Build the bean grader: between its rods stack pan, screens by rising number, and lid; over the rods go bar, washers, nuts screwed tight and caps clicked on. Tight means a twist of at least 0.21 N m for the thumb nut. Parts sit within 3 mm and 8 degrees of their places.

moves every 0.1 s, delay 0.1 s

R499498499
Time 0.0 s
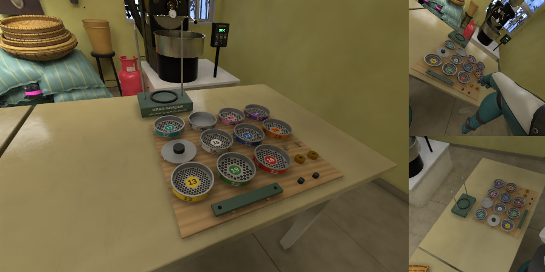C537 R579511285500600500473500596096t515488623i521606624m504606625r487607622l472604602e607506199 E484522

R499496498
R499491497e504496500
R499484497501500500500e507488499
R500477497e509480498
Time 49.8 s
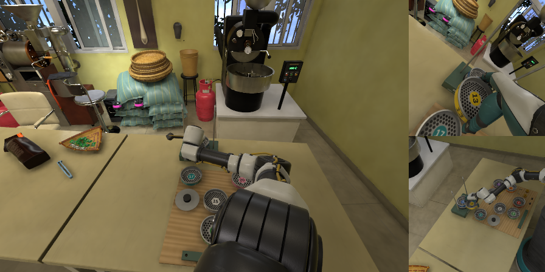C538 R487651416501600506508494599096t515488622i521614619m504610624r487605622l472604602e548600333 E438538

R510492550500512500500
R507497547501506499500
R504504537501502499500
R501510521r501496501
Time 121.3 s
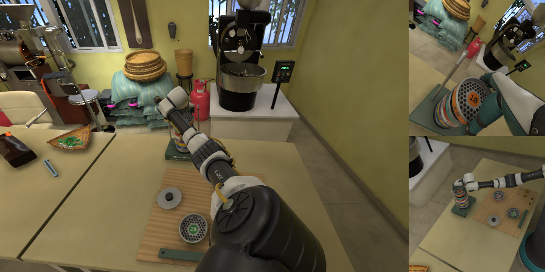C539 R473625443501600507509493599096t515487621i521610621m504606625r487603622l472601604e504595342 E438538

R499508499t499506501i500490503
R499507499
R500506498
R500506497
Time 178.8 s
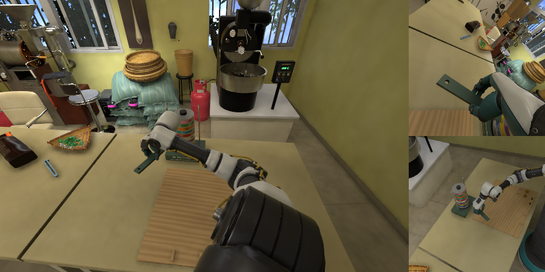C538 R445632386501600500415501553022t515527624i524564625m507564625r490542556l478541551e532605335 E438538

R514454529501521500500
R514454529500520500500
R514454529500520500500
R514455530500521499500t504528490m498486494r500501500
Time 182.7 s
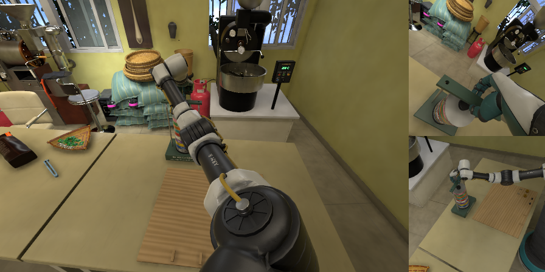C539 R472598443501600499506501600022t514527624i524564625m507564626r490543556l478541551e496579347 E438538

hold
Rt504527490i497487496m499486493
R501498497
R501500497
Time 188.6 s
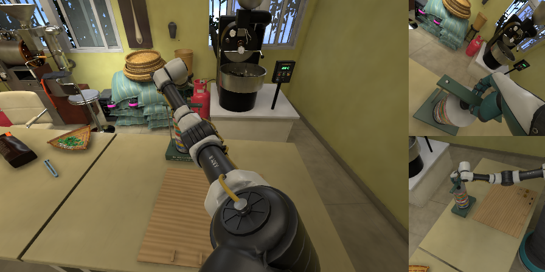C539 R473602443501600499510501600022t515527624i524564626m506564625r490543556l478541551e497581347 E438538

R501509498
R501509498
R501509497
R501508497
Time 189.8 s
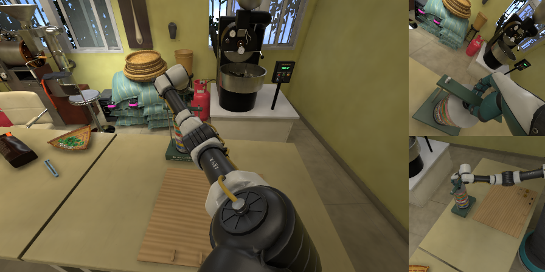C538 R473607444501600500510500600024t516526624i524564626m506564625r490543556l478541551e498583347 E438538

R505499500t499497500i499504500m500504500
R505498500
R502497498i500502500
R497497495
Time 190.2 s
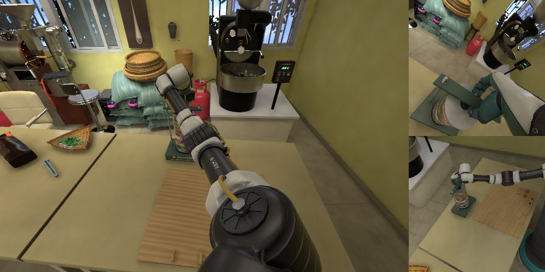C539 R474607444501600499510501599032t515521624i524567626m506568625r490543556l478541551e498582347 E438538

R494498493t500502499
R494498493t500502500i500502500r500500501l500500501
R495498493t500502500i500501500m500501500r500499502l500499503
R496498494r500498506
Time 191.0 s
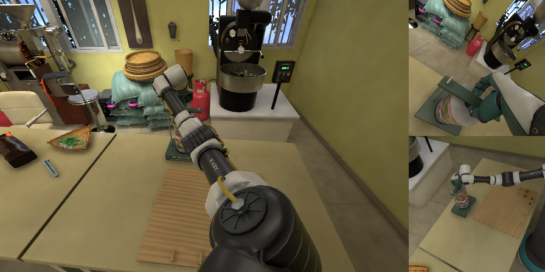C539 R472607443501600499510501599031t515524624i524569626m506569625r490541562l478540554e498584346 E438538

R503497500t500501500r500500502
Rr500500502l500500502
Rr500500502
Rl501500502
Rl501499502
R501493497t500490500i500510500m500510500l501499502
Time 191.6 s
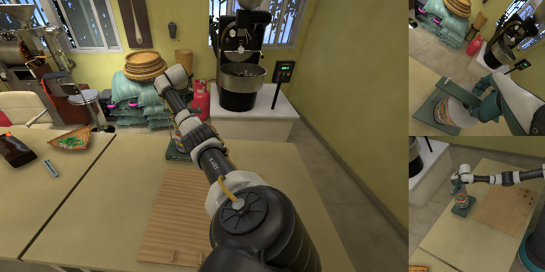C539 R473607443501600499510501600030t515524624i524569626m506569625r490541565l478540557e498583346 E438538

R502483496
R504476487500502500500
R507478473500505500500
R509485462500507500500
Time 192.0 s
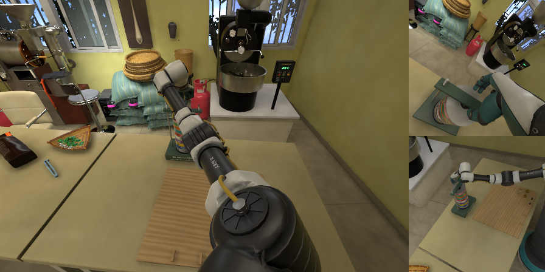C539 R474602442501600499511500599048t515515624i524579626m506579625r490541566l479539559e499582347 E438538

R513495454500510500500
R516506449500513501500
R517521449499516501500
R518531453499517500500
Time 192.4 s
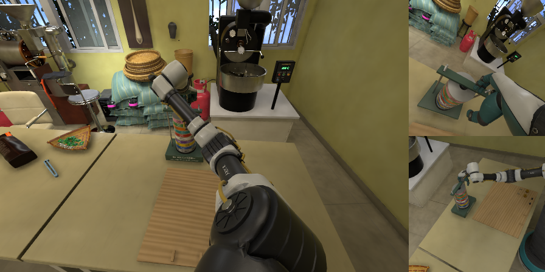C539 R478600426501600501524499597050t515514624i524579626m506579625r490541566l479539559e516592345 E438538

R517540461499517500500
R516545467499516500500
R515549471498516500500
R516549472499516500500
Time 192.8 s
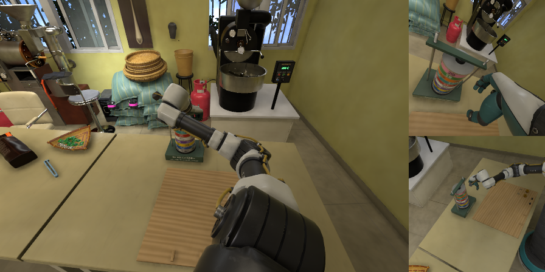C538 R484615410500600501545499589050t515514624i524579626m506579625r490541566l479539559e535594341 E438538

R517548471499516500500
R519546469499516500500
R522543467499516500500
R523541466500516500500
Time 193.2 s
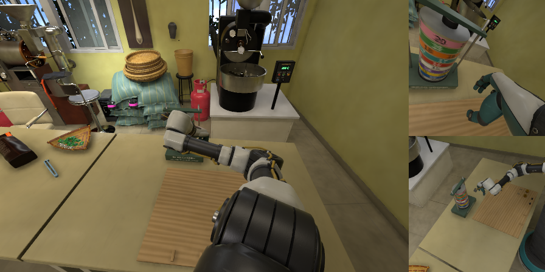C538 R491635399500600500564500577050t515514624i524579626m506579625r490541566l479539559e544599336 E438538

R525540464500515500500
R526539462500515500500
R527536462499515500500
R527535462499515500500
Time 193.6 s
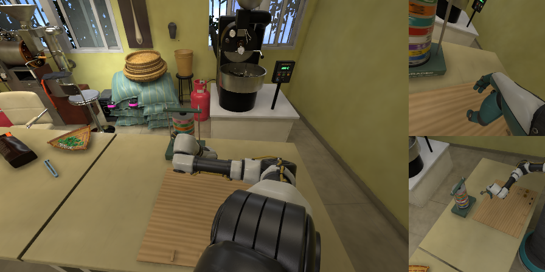C538 R501652385500600500579500562050t515514624i524579626m506579625r490541566l479539559e553601330 E438538

R526534462499515500500
R525531464500514500500
R520524471500511500500
R514518479500507500500
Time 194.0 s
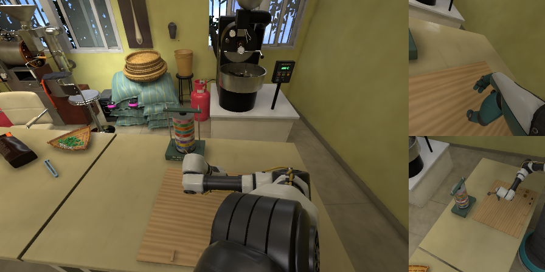C538 R512666370499600500590501544050t515514624i524579626m506579625r490541566l479539559e560603322 E438538

R507510488499504500500
hold
R499499499
hold
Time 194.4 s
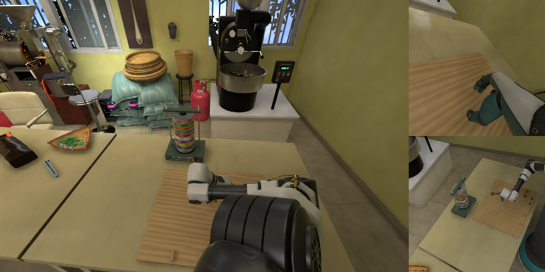C538 R516671365499600500593501538050t515514624i524579626m506579625r490541566l479539559e563605318 E438538

hold
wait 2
R498499501
R497499501
R497499501
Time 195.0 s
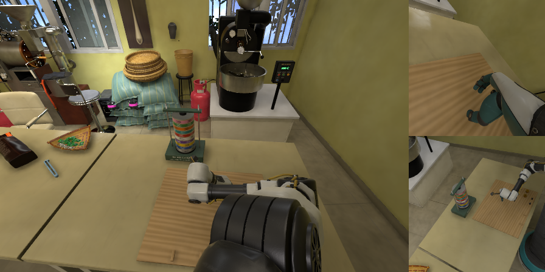C538 R516671365499600500593501538050t515514624i524579626m506579625r490541566l479539559e563605318 E438538

hold
hold
hold
B497501499
B487503494
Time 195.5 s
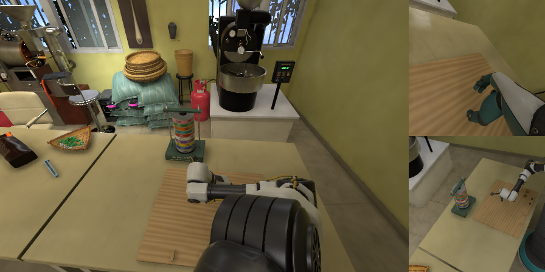C538 R516671365499600499593501538050t515514624i524579626m506579625r490541566l479539559e562606318 E438538

B474505488
R503497496501500500500 B461508482
B451511478
B445512476
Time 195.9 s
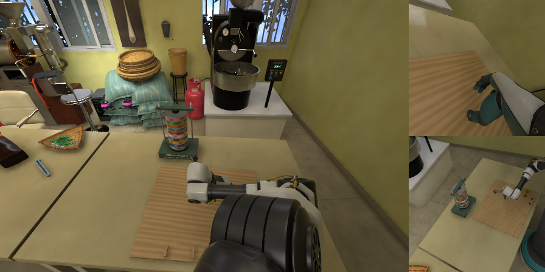C539 R517672364500600499593500538050t515514624i524579626m506579625r490541566l479539559e568605314 E438538

B445512476
B450511477
B459509481
B472506487
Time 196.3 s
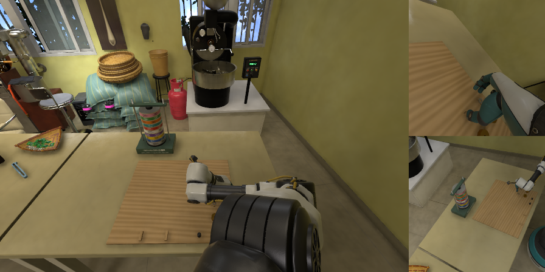C538 R515671365499600500593501538050t515514624i524579626m506579625r490541566l479539559e563606316 E438538

B486503493
hold
hold
hold
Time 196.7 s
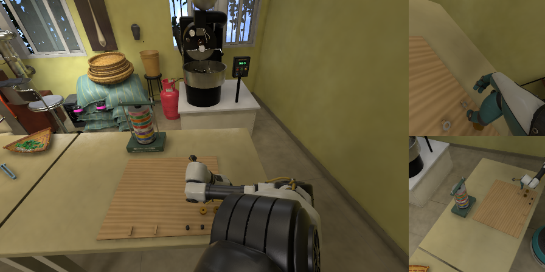C538 R515671366500600500593500538050t515514624i524579626m506579625r490541566l479539559e559608318 E438538

hold
hold
hold
hold
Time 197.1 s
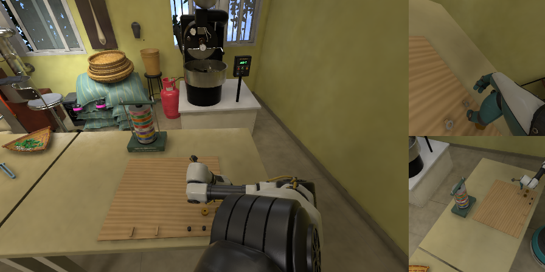C538 R516671365500600500593500538050t515514624i524579626m506579625r490541566l479539559e562606317 E438538

hold
R498499500
Rt500499500i499502500m500498499
Rt500492501i497510501m499485492
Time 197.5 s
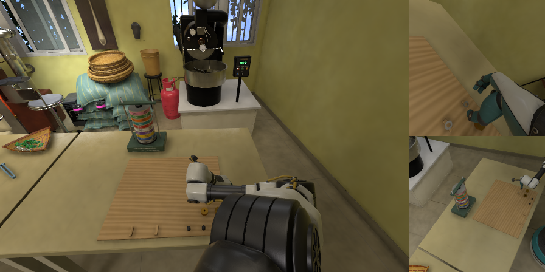C538 R516671365500600500593500538050t515514624i524579626m506579625r490541566l479539559e562606317 E438538

Rt500483501i495519500m499469474
Rt500479500i494522499m499470461
Rt500481498i494516497m502480459
Rm502493475
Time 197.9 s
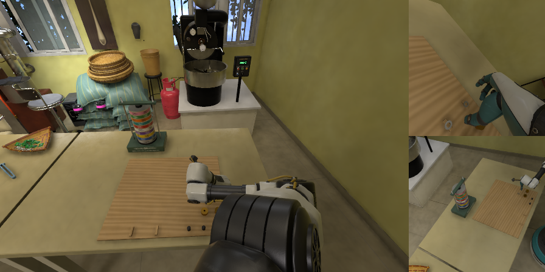C538 R516671365500600500593500538060t515499625i519597626m505550601r490541566l479539559e562606317 E438538

Ri498503499m500498489
Rm500500496
hold
Rt500501500i499498501
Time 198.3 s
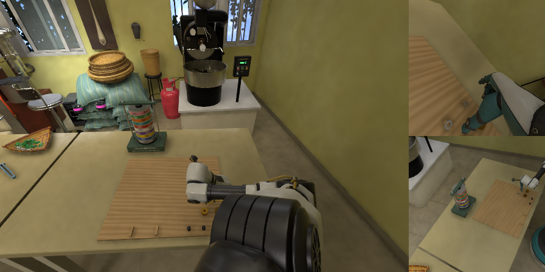C538 R516671365500600500593500538072t515488623i516606624m506544575r490541566l479539559e562606317 E438538

Rt500511501i499483499
Rt500515501i500485500
Rt500514499i500488499
Rt500511493i501490488
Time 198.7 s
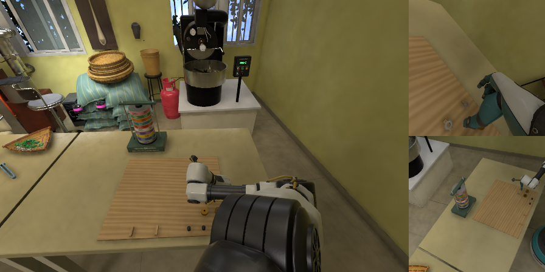C538 R516671365500600500593500538052t515500624i515590624m506544574r490541566l479539559e562606317 E438538

Rt501512485i501487484
Rt501511484i501490485
Rt501511489i501491493
Rt501512495i501491499
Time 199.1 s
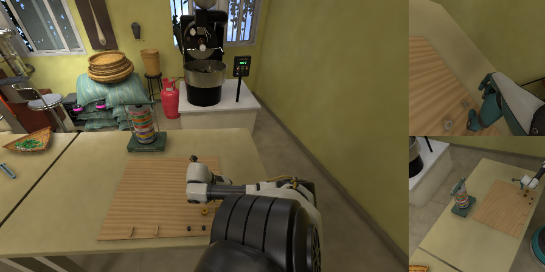C538 R516671365500600500593500538031t516515610i516577608m506544574r490541566l479539559e562606317 E438538

Ri501495500
Rt500503499i500495500
Ri500498500
Rt500499500
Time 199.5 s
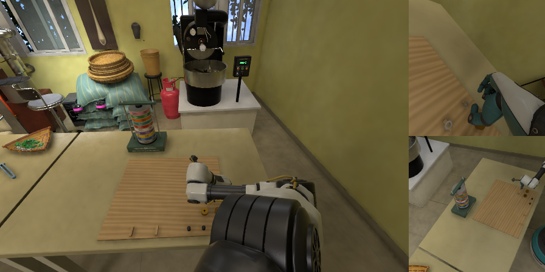C538 R516671365500600500593500538018t517524607i517570608m506544574r490541566l479539559e562606317 E438538

Rt500502500
Rt500501500i500497499
Rt500505498i501493497m500500498r500500498l500500499
Rt500502499i500497499m500499500r500499500l500500501
R497503499t501501500i500502500m500500501
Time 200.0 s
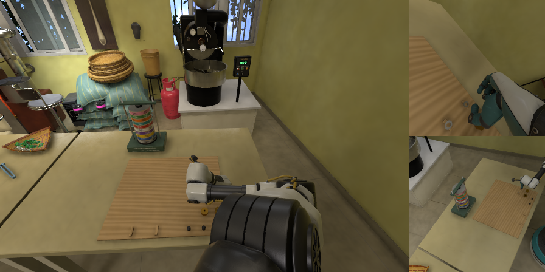C538 R516671365500600500593500538015t517525606i517566607m506544574r490541565l479539559e562606317 E438538

R495509498
R495514497t500500501r500500501
R495515498
R497515499
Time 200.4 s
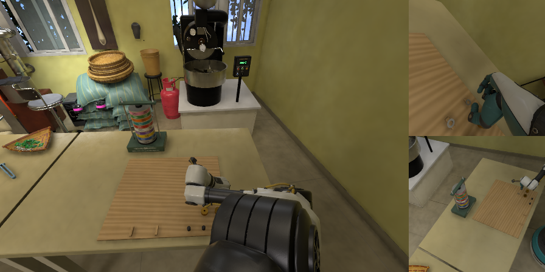C538 R515674365500600500593500538014t518526606i517567607m506544575r490540566l479539560e559612313 E438538

R498514499
R499513499
R499511499
R499507499
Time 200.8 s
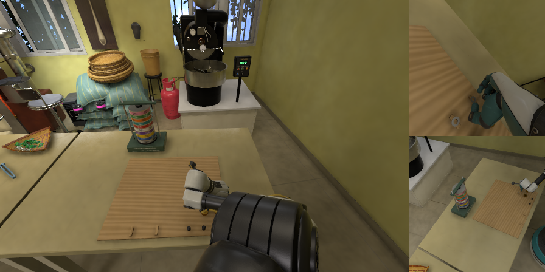C538 R514681364500600500593500538014t517527607i517568607m506544575r490540566l479539560e555618308 E438538

R499503499
hold
hold
hold
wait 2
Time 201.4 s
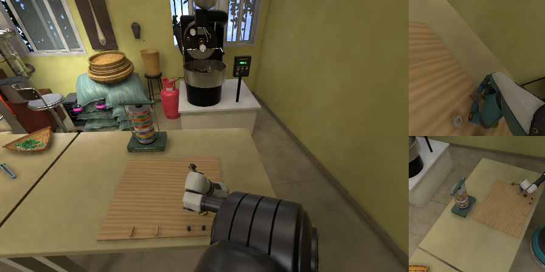C538 R514683364500600500593500538014t517527607i517568607m506544575r490540566l479539560e554619307 E438538

R500499500
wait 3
Rt500505500i500496501
hold
Ri500495500
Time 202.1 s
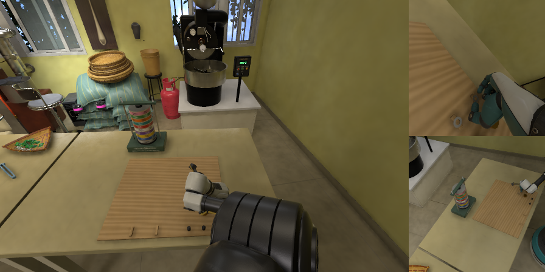C538 R515683365500600500593500538013t517527607i517567607m506544575r490540566l479539560e554619307 E438538

Ri501495500
Ri501494500
Rt501501500i501495500
Rt500502500i500495500
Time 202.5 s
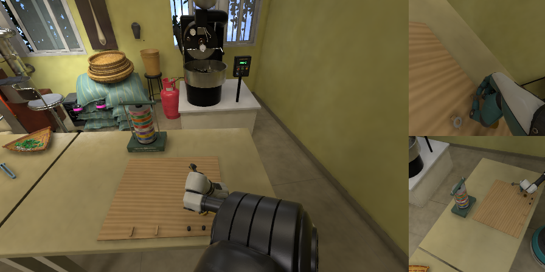C538 R515683365500600500593500538005t517532607i518560608m506544575r490540566l479539560e554619307 E438538

Rt500503500i500495500
Ri500497500
Rt501501498i501497498m500500499r500500499l500500499
R499499499t501504497i501495496m500500497r500500497l500500497
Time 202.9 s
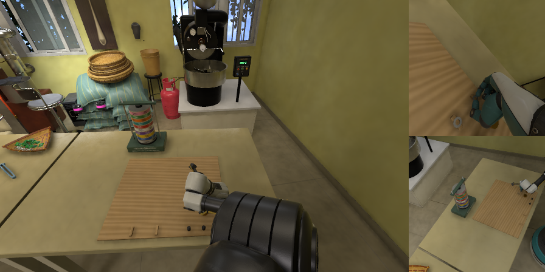C538 R515683365500600500593500538003t517533607i518558609m506544575r490540566l479539560e554619307 E438538

Rl501500497
Rt500506497i501494497m500500497r500500497
Rm500500497r500500497l501501497
R499498499m500500497r500500497
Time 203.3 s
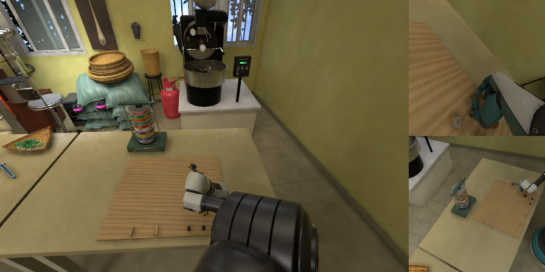C538 R515683364500600500593500538003t518533607i518557608m506544572r490540563l479539557e555619307 E438538

R499495500m500500497r500500497
R499492500m500500497r500500497l500500498
R499489500
R499487499m500500497r500501498l500500498
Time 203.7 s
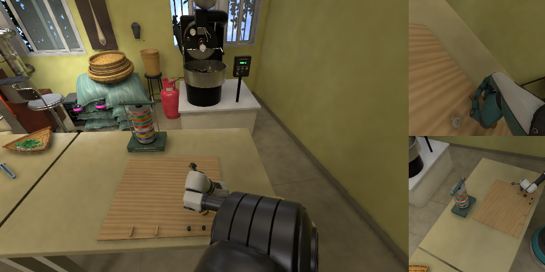C538 R515681365500600500593500538003t518533607i518558609m506544567r491540559l479540554e555618308 E438538

R499484499
R499484500m500500497r499501498l500501498
R499489499499500499500
hold
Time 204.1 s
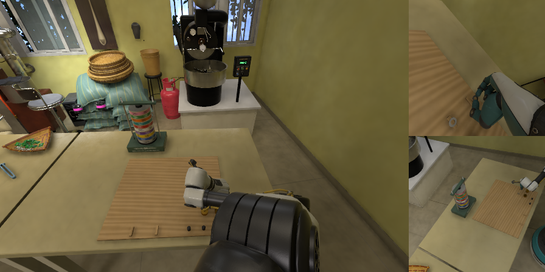C538 R515676365500600500593500538003t518533607i518558609m506544564r490541557l479541552e558614311 E438538

Rm500501499r500502499l500501499
hold
hold
R499495500
R499489500
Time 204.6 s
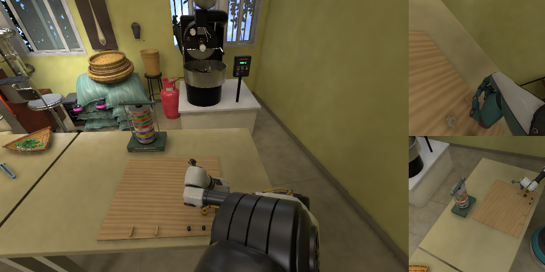C538 R515676364500600499593500538003t518533607i518558609m506545563r490542556l478542551e558614312 E438538

R499484500
R499483500
R499487499500500500500
hold
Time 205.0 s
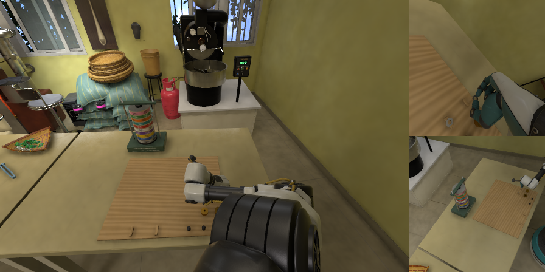C538 R515671365500600499593500538003t518533607i518558609m506545563r490542556l478542551e560609316 E438538

hold
hold
hold
B506499500
B517499500
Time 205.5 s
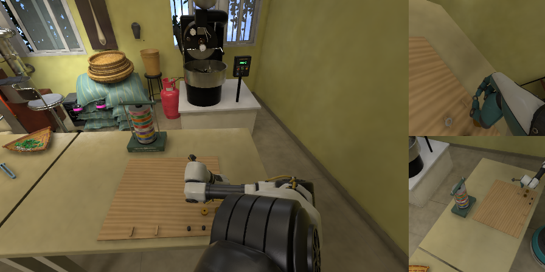C538 R515669364500600499593500538003t518533607i518558609m506545563r490542556l478542551e561607318 E438538

B527498500
B535497500
B541497500
B545496501
